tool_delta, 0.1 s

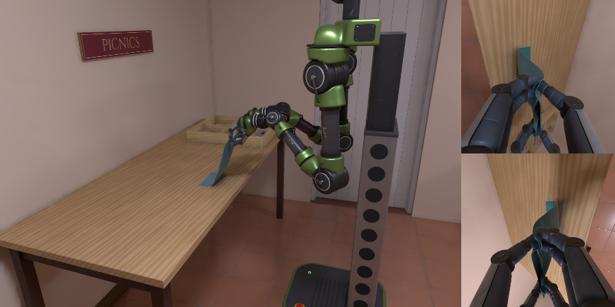R 29 489 1632, -67 72 18, 68 69 -23, 0, tips 0 -6 146, 12 5 147, -12 5 148. L -10 487 1514, -62 72 31, -67 -69 28, 0, tips 0 5 147, 12 -6 147, -12 -6 148. Base. Camera 726, -1 34 94, 100 3 0

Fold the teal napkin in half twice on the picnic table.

R499480480493500501500t500518491i500488494m500484492 L499519481507500499501t500481491i500514494m500515493 B500500500
